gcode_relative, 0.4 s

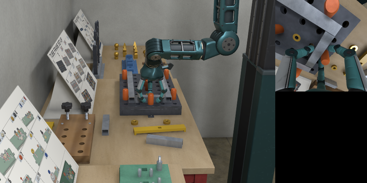R 313 -55 23, 1 -6 -100, -1 100 -7, 47, tips 0 -31 153, 27 16 153, -28 16 152. Base. Camera 425 1305 599, -4 -93 -37, -100 4 1

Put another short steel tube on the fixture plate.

G91 G1 X-1.1 Y12.8 Z41.1 A0.3 B0.6 C5.7 S47.5
